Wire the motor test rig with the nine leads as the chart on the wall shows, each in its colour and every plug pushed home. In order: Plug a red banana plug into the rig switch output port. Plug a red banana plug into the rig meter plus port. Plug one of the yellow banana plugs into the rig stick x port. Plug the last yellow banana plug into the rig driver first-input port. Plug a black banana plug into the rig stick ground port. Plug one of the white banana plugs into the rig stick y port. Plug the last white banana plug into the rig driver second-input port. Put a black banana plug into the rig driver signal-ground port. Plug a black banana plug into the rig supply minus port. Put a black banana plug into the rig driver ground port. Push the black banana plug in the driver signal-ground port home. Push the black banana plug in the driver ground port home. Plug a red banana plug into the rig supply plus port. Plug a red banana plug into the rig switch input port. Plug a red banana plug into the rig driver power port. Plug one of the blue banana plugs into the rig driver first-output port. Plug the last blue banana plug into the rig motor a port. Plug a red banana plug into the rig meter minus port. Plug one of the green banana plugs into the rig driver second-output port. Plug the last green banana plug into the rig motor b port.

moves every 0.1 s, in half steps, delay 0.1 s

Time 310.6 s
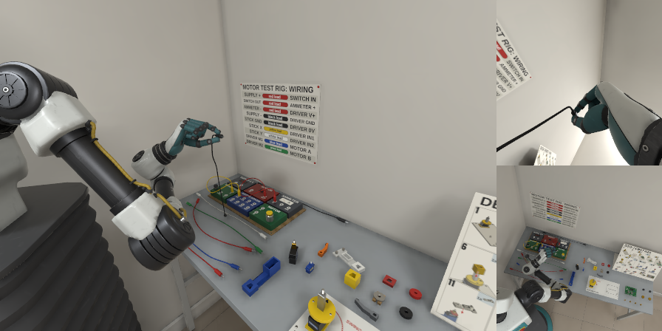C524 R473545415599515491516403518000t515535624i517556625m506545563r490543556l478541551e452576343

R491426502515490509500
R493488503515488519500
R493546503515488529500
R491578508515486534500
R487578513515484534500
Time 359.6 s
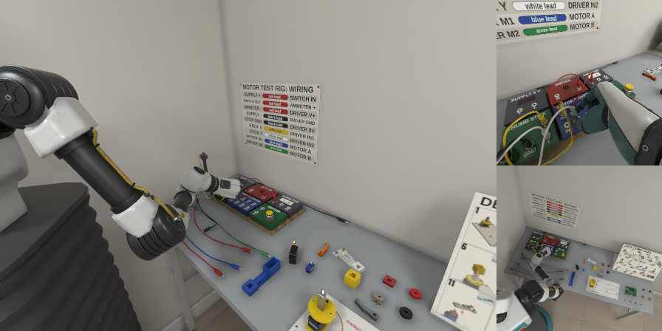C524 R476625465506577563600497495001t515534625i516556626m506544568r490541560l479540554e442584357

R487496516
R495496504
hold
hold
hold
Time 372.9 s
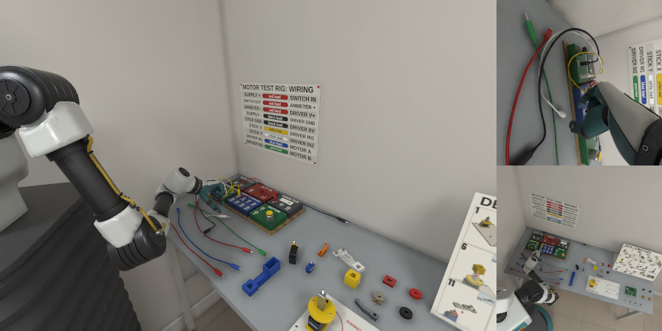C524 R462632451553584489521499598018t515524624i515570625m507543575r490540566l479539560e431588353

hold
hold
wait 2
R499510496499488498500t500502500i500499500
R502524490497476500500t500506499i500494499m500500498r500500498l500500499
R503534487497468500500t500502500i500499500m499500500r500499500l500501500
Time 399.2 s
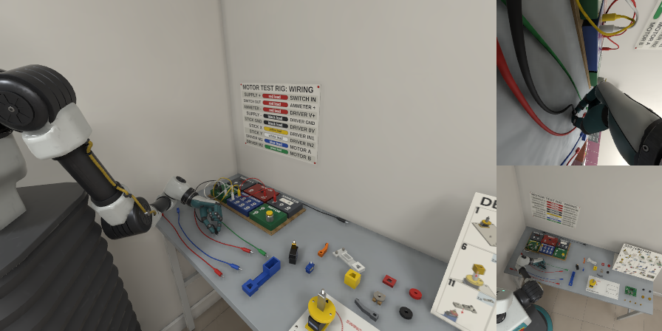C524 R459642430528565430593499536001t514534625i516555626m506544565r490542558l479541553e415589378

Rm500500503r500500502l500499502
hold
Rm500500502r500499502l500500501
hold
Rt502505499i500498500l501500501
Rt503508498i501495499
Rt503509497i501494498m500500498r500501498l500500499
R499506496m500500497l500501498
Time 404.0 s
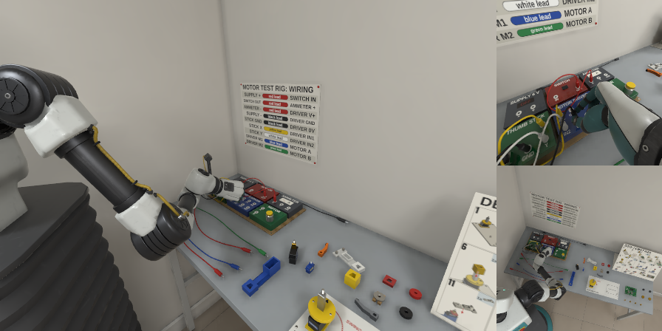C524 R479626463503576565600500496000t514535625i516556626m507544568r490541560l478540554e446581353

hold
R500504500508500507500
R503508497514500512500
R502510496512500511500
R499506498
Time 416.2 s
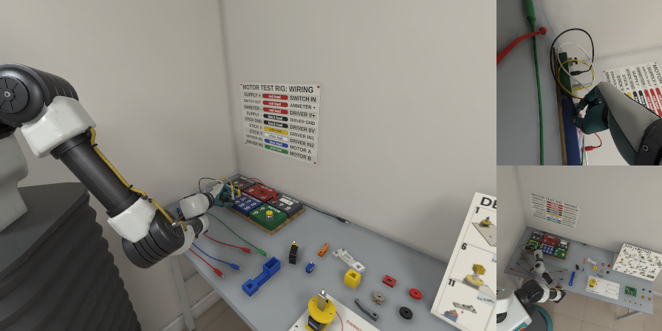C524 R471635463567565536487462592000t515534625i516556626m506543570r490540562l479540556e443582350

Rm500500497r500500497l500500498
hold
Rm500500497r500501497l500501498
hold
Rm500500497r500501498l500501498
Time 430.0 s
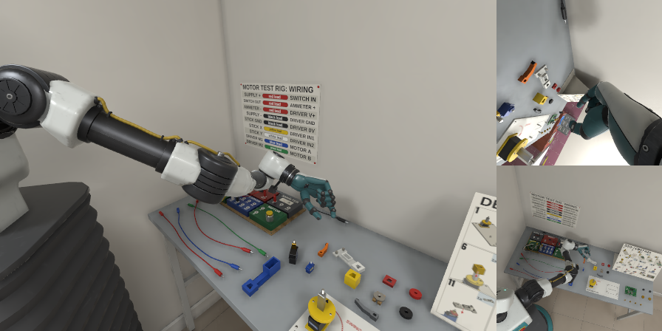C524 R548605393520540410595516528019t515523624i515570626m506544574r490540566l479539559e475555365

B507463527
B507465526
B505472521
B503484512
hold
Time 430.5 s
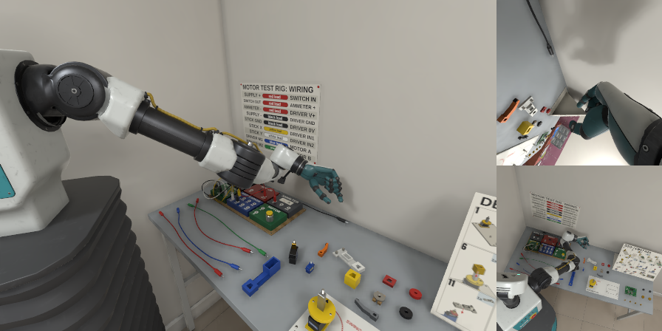C524 R561607415528540412592517536019t515523624i515570626m506544574r490540566l479539559e489555380

hold
hold
hold
hold
hold
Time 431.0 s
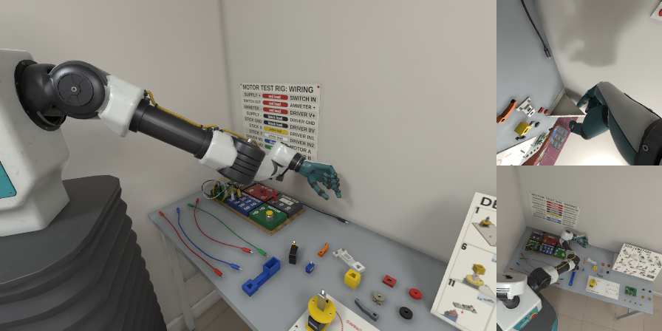C524 R560605416529539413592516537019t515523624i515570626m506544574r490540566l479539559e491555381

hold
hold
hold
hold
R497496499t499499500i500500499
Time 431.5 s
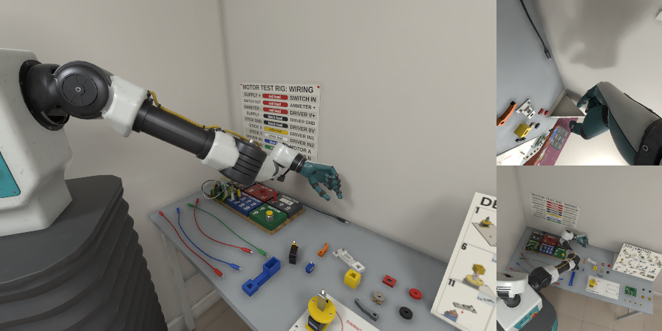C524 R561606417528539413591516537019t515523624i515570626m506544574r490540566l479539559e491555381

R503498508503496501500t499487500i500512499
R510502515508492502500t500476500i500524500
R513514520517484504500
R512528518522478505500
R510536515525474505500
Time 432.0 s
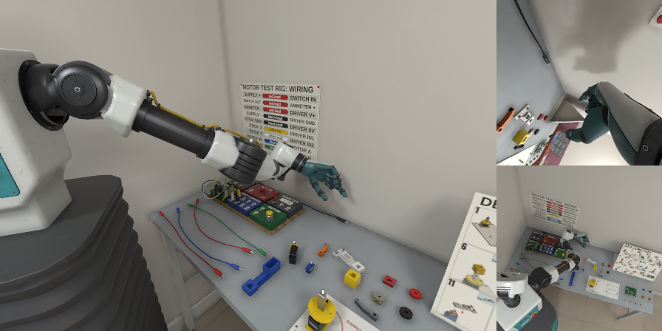C524 R563608419532544416589515542049t515504625i515591626m506544574r490540566l479539559e491554381

R510536512526472507500
R510534512527472509500
R509532513527474509500
R508532512526474511500
R508532512528474513500
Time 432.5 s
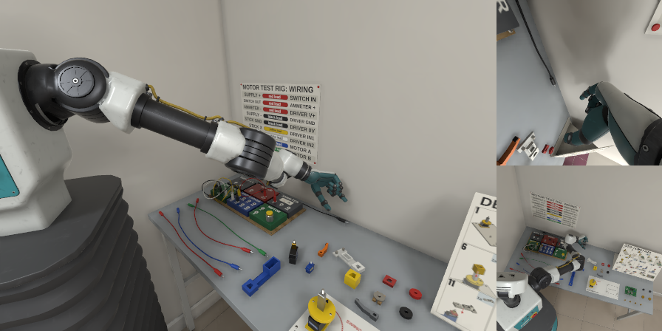C524 R567618424546562437577509564055t515499624i515594626m506544574r490540566l479539559e497547372

R508534509526476514500
R509536511527480516500
R509540506521484515500
R505538504518490512500
R499526503510494508500
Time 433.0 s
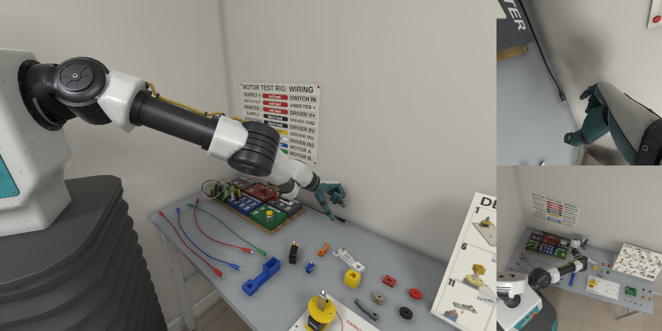C524 R570630427546580462562501578055t515499624i515594626m506544574r490540566l479539559e497546368

hold
hold
hold
hold
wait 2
R496514501501500497500
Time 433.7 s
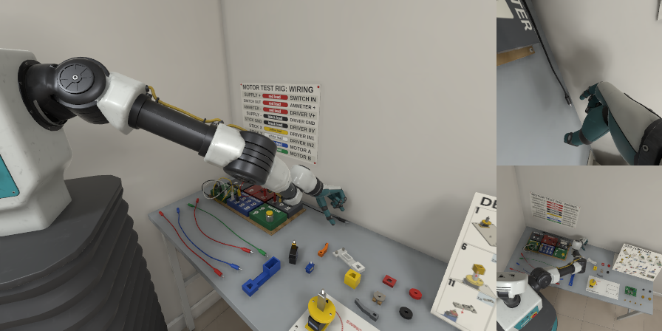C524 R570632428545582465561500579055t515499624i515594626m506544574r490540566l479539559e496548367

R494534502
R493542500
R494532502
R496520501
R494514499
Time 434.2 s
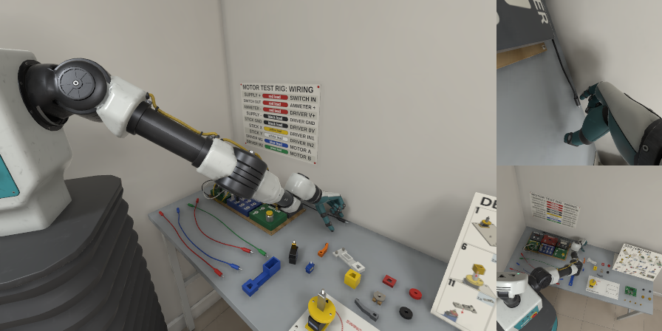C524 R569640428546582465561500579055t515499624i515594626m506544574r490540566l479539559e490558370

R490502492497500502500
R481498486493500504500
R474494479490500507500i502497500
R472490475487500509500i501498500
R471486474488500510500
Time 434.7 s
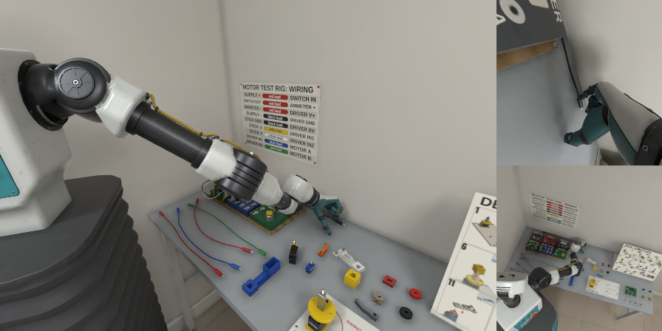C524 R566641425544581462561505579055t515499624i515594625m506544574r490540566l479539559e490558369

R470486476488500510500
R474488479488500508500
R479492485490502507500
R485494491
hold
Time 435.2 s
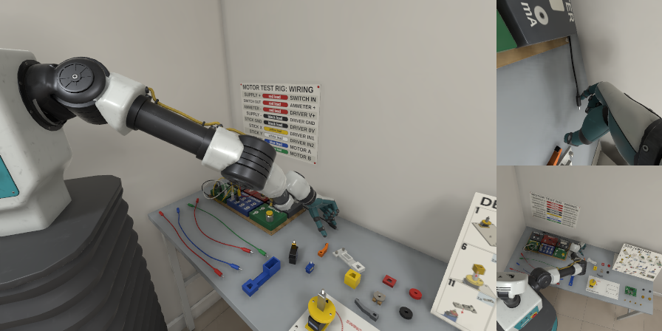C524 R560640420538580454560516578054t515499624i515594625m506544574r490540566l479539559e495549365

hold
hold
R501484502498498501500t500505500i500495500
R505474504498500501500t500513500i500487500
R508468509500506500500t500513500i500487500
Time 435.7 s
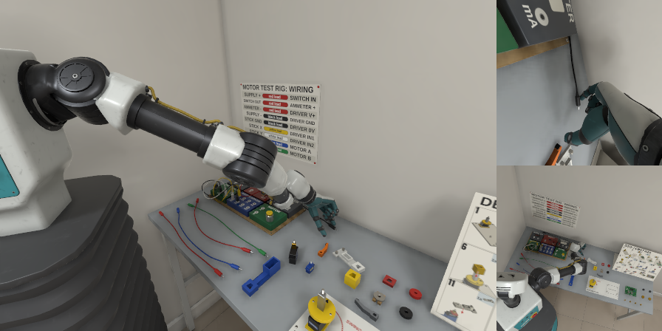C524 R561639420537580454560517578050t515502624i515591625m506544574r490540566l479539559e496548365

R510468515501512494500t500512500i500487500
R506482517503520491500t500511500i500488500
R502496518503524486500t500510500i500493500
R500504519503526486500t500508500i500495500
R503500519503524486500t500499500i500497500
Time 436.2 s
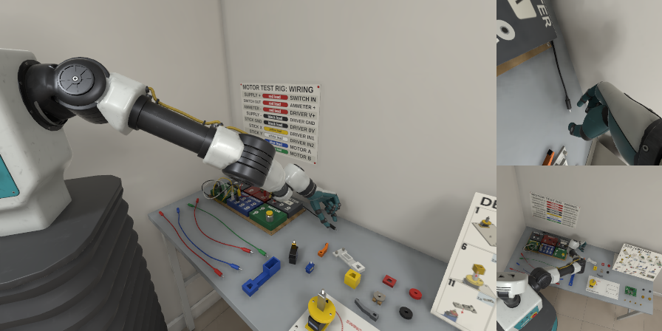C524 R563635423535579450571512569022t515521624i515572625m506544574r490540566l479539559e495550368

R505496518504522488500t500504499i500490498m500500498r500500499l500501499
R504496514504522488500t500501500i500498500m500499500r500500501l500501500
R502496511501520487500t501510499i501493499m500500498r500500499l500500499
R502496506502518489500t500502500i500500501m500500501r500500501l500500501
R499496506t499499500i499503500
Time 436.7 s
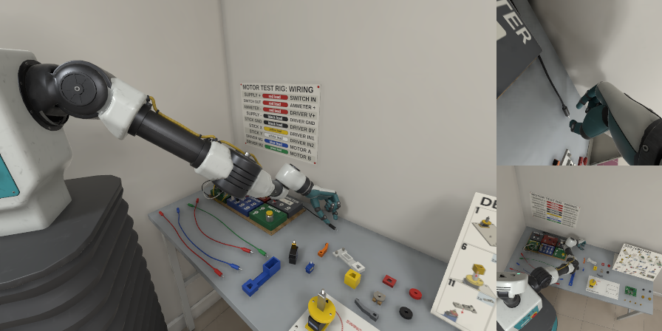C524 R564636427533577446584503555012t516527624i516565625m506543573r490540565l479539559e487561378

R498494501501504497500t499496501i499505501
hold
hold
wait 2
R497496499
hold
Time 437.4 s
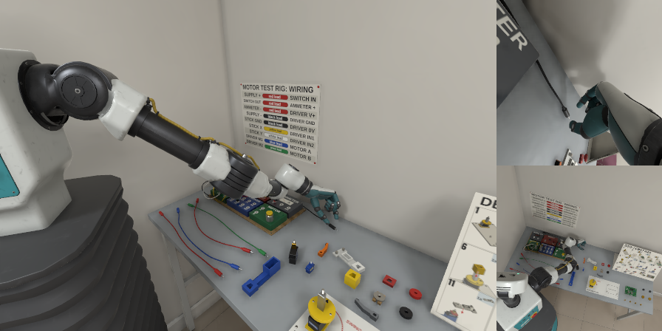C524 R565636427533577445585501552018t515524625i515570626m506543574r490540566l479539560e485563381

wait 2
R497496499502502499500t500507500i500494500
R497500499502504499500
R497512499502504499500t500507500i500493500
R496522501502504499500t500505500i500493500
R496526501t500505500i500493500
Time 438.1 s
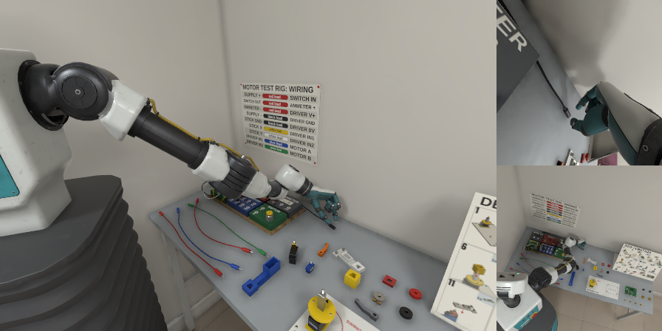C524 R565637427532577445586500551009t515530625i515564626m506543574r490540566l479539560e483564383

R494522499t500505500i501493500
R494514499t500506500i501493500
R494510499t500504500
Rt501505498i501494498r500500499
R493506497501500502500t502509496i502491496m500500497r500500497l500500497
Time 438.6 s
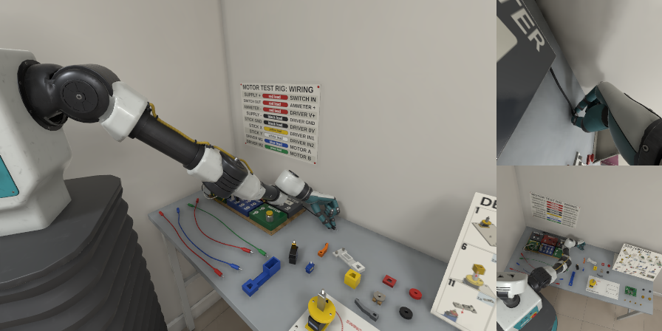C524 R565642428532577445587499550000t514534626i516556627m506543574r490540566l479539560e478567391

R495504496l501500497
R495500496t502507498m500500497r500500497
R492498495m500500497r500500497l501501498
hold
Rm500500497r500500497l500500498
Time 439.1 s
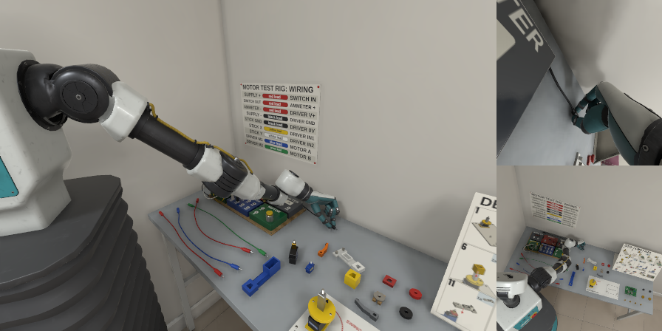C524 R565642428532577445587499550000t515536624i516557626m506544570r490540562l479540556e478567389

Rm500500497r500500497l500500498
hold
R496490498498502501500m500500497r500501498l500501498
R497474499493506497500
R496448501487510492500
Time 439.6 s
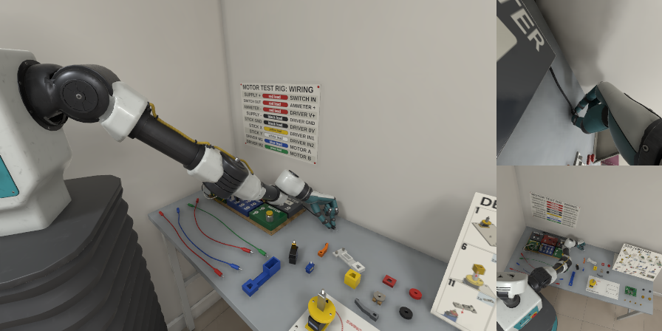C524 R565642427532577445587500549000t515535624i516557626m506544566r490540559l479540553e479567389

R488422500482514483500m500501499r499501499
R479402501478516476500
R473394506479516471500
R467388519482512469500
R460392531487508468500
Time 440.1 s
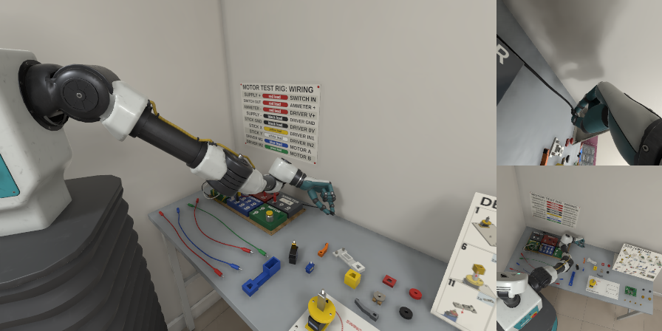C524 R562624428535564432591493540000t515535624i517556626m506545564r490542558l478541552e482564387

R453396542492502469500
R448402548496500472500
R446404552499498472500
R444404553501496473500
R444404550503494475500
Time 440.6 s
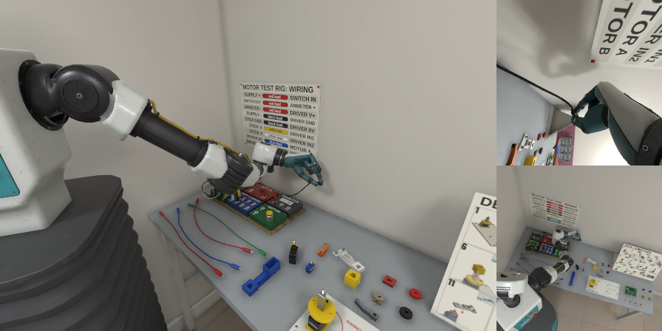C524 R552600438548550427588473539000t515535624i517556626m506545564r490542558l478541552e482564388

R445402548504494473500
R447402544505494475500
R448400541507494474500
R452396536507494474500
R457394530507494474500
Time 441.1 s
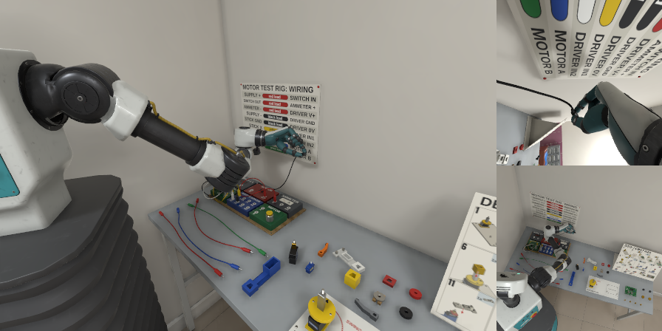C524 R540576449561541432578453542000t515535624i517556626m506545564r490542558l478541552e479564393

R468390523506494472500
R476384518506494472500t502508498i500492498r500501500
R483382511505496471500
R488384503505498471500
R493382500504498469500
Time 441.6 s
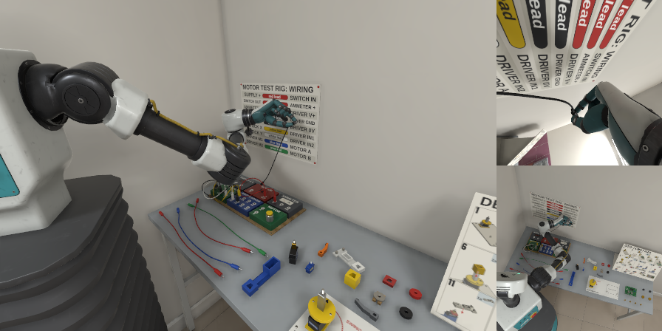C524 R533549456572529437563435542000t515535625i516556626m506545564r490542558l478541552e481561397

R494384499504496469500
R493384497504496469500
R488384496504496469500t502509497i502492497
R471392492504496469500t499504499
R445404485504494469500t498501501i500499501m500499510r500498508l500498507
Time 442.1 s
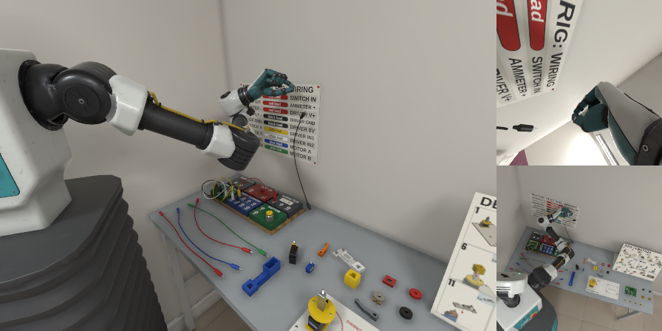C524 R532518455580510441541418541000t517540623i517551625m506545564r490542558l478541552e490549397

R421428477503492472500
R400456472503488472500t499503500r500499507
R388478468505484475500i500496499r500500502
R385492463510480479500t501508497i502492497m500500498r500500498l501500498
R414498470510482486500t500505498i501494498m500500497r500500497
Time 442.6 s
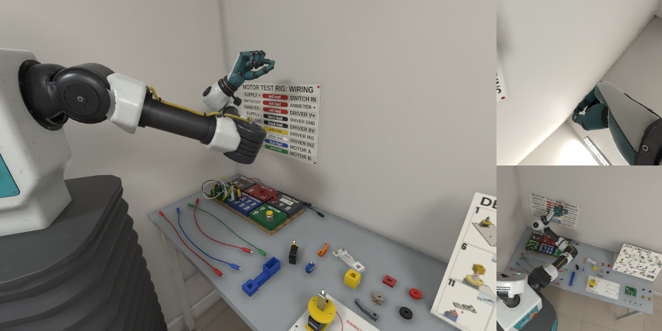C524 R511505450586493449517410541000t515540625i516552626m506544574r490540566l478539559e491548393

R454500484m500500497r500500497l501501497
Rm500500497r500500497
Rm500500497r500501498l500501498
R498498501500500500500
Ri501496499r500501499
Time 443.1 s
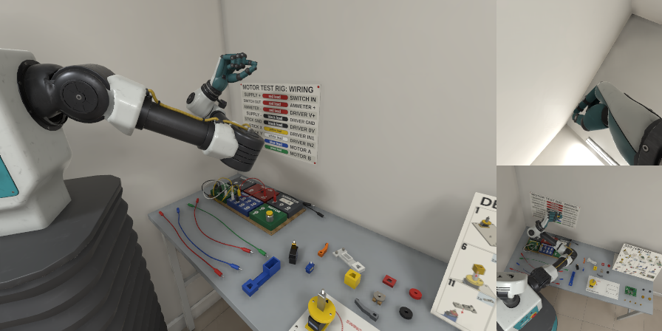C524 R503505447588491454510408538000t515540624i517552626m506544569r490541561l479540556e490551392

R494490499t501503499
R499468498501504497500t500497500i500503500m500500502r500500501l500499501
R506460498498510497500t500488500i498514501m500500504r500500502l500500502
R518482498491522497500t500484500i498519500m500500505l500500502
R525518498483530499500i498517500m500500504r500500502l500500502
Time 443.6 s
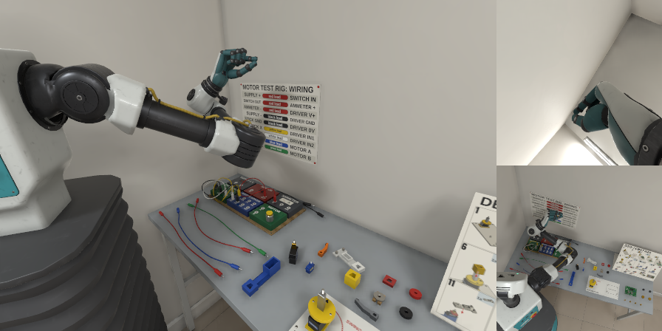C524 R504500447586489451510408539002t515534624i516558627m506544571r490541562l478540556e492547393

R527542497477532498500t500493500i499508499r500500502
R524552496473532499500r500500502l500500502
R524558496471528500500r500500502l501500501
R527564494469526501500
R530576490467522500500r500499501l501499501
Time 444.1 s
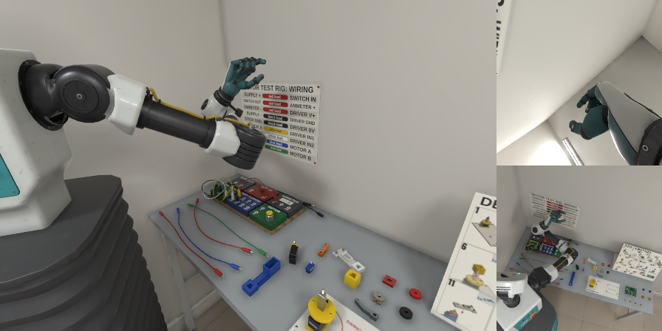C524 R510510446572478435520417551018t515524624i515570626m506544574r490541565l478540559e492549391

R533588488466516503500
R536600486469508511500
R540602484475502521500
R538602482485498529500
R535598484494494535500
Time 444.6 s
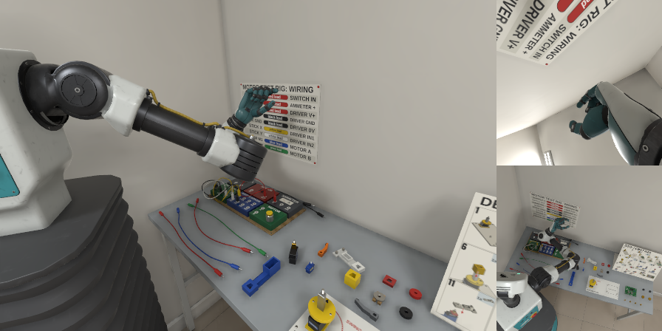C524 R520534442568465435533436569018t515523624i515570626m506544574r490540566l479539560e491555380

R532592487503494538500
R532584487507494541500
R531578489510496541500
R531576489510498541500
R530574490512500540500
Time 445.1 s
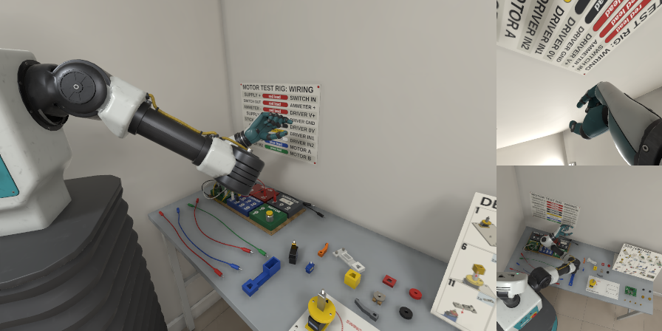C524 R528555439577488438547446569018t515523624i515570626m506544574r490540566l479539560e489559376

R531574489513500539500
R531576489513500539500
R533576488512502540500
R534578490512502540500
R534578490513504539500
